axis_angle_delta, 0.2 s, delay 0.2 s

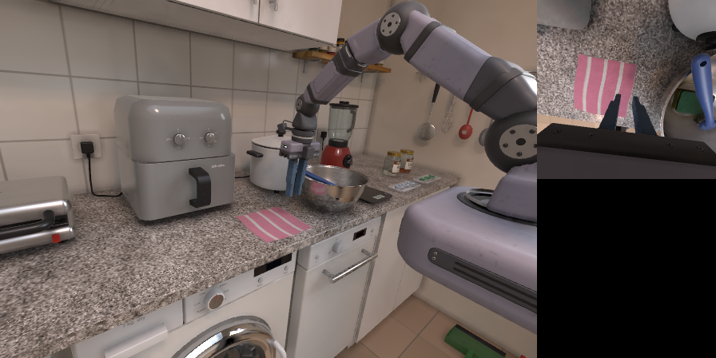R 568 -43 93, 4 3 -100, 0 -100 -3, 27. Camera 2 533 389, 73 -61 -31, -62 -78 7

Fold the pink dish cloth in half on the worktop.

position: -0.2 -1.0 -6.2; rotation: -0.50 0.53 -0.69 4.7
